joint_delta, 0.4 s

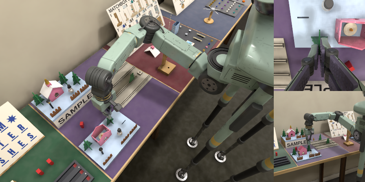R joints 16 102 -81 107 -76 95 -75, 590 296 104, 0 0 -100, 21 98 0, 2. Torso joints 614. Base. Camera 305 590 827, 25 -52 -82, -90 -44 0

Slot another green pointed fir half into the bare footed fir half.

R501493491506491492502498 B500500500
